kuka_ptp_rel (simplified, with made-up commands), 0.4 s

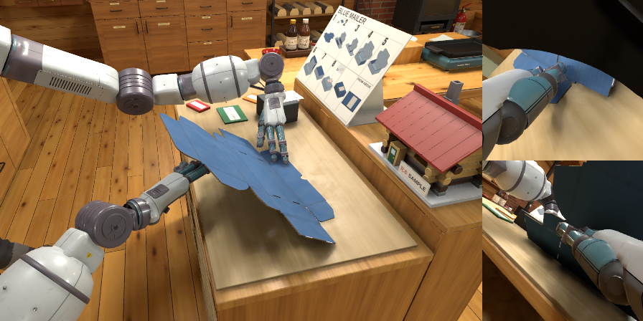R joints 26 42 -22 134 16 -36 21, 588 -104 803, 50 29 -81, 69 42 58, 38, tips 75 127 92, 38 178 119, 6 193 122. L joints 85 15 -24 52 68 -95 -89, 895 148 773, 11 -6 -99, 20 98 -3, 34, tips 72 -128 91, 38 -175 121, 6 -189 127. Torso joints 385. Base. Camera 538 -760 1388, 21 79 -57, 96 -26 -1

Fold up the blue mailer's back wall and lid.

R: PTP_REL {A1 1.29, A2 0.75, A3 0.03, A4 0.55, A5 1.45, A6 -1.12, A7 0.29}
R: GRIP(35.0)
R: SET_thumb({thumb_x 1.2, thumb_y -0.9, thumb_z -0.2})
R: SET_middle({middle_x 0.4, middle_y -2.3, middle_z 2.4})
L: GRIP(30.9)
L: SET_index({index_x -0.5, index_y -1.8, index_z -0.8})
L: SET_middle({middle_x 0.1, middle_y -0.9, middle_z -1.1})
